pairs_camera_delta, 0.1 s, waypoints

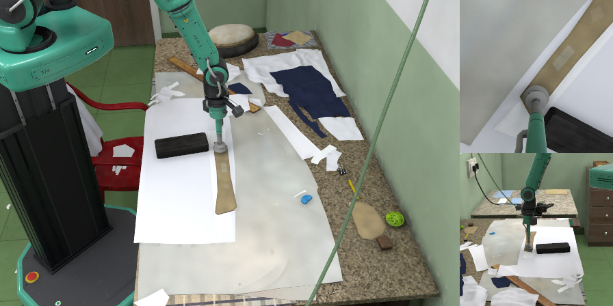R -30 -15 1433, 3 75 66, -69 49 -53, 40. Camera 944, -2 -75 -66

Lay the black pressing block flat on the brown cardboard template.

position x=-23 y=-40 z=-32 rotation rx=+0.2 ry=+0.1 rz=-0.4
